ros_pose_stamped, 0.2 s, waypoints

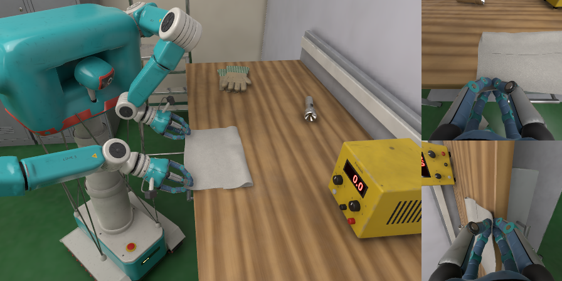R 520 -5 837, 58 60 -54, -78 22 -59, 4, tips 0 -9 126, 10 0 126, 0 9 126, -9 0 125. L 347 171 836, 58 60 -55, 78 -22 59, 5, tips 0 9 126, 10 0 125, 0 -10 125, -10 0 126. Camera 935 -406 1413, -51 62 -60, 77 64 0
right_pose: {position: {x: 0.5204, y: -0.0050, z: 0.8365}, orientation: {x: -0.623, y: 0.619, z: 0.006, w: 0.477}}
right_gripper: {position: 0.0040}
right_thumb: {thumb_x: 0.0000, thumb_y: -0.0087, thumb_z: 0.1255}
right_index: {index_x: 0.0097, index_y: 0.0000, index_z: 0.1263}
right_middle: {middle_x: 0.0000, middle_y: 0.0087, middle_z: 0.1257}
right_ring: {ring_x: -0.0087, ring_y: 0.0000, ring_z: 0.1248}
left_pose: {position: {x: 0.3466, y: 0.1709, z: 0.8359}, orientation: {x: -0.622, y: -0.623, z: -0.474, w: 0.004}}
left_gripper: {position: 0.0054}
left_thumb: {thumb_x: 0.0000, thumb_y: 0.0093, thumb_z: 0.1256}
left_index: {index_x: 0.0098, index_y: 0.0000, index_z: 0.1254}
left_middle: {middle_x: 0.0000, middle_y: -0.0095, middle_z: 0.1254}
left_ring: {ring_x: -0.0098, ring_y: 0.0000, ring_z: 0.1258}

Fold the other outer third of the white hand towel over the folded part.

right_pose: {position: {x: 0.5258, y: 0.0001, z: 0.8526}, orientation: {x: -0.631, y: 0.626, z: 0.004, w: 0.457}}
right_gripper: {position: 0.0000}
right_thumb: {thumb_x: 0.0000, thumb_y: -0.0047, thumb_z: 0.1235}
right_index: {index_x: 0.0049, index_y: 0.0000, index_z: 0.1234}
right_middle: {middle_x: 0.0000, middle_y: -0.0008, middle_z: 0.1249}
right_ring: {ring_x: 0.0001, ring_y: 0.0000, ring_z: 0.1253}
left_pose: {position: {x: 0.3520, y: 0.1759, z: 0.8522}, orientation: {x: -0.628, y: -0.631, z: -0.454, w: 0.003}}
left_gripper: {position: 0.0000}
left_thumb: {thumb_x: 0.0000, thumb_y: 0.0053, thumb_z: 0.1236}
left_index: {index_x: -0.0012, index_y: 0.0000, index_z: 0.1254}
left_middle: {middle_x: 0.0000, middle_y: 0.0003, middle_z: 0.1248}
left_ring: {ring_x: -0.0058, ring_y: 0.0000, ring_z: 0.1238}
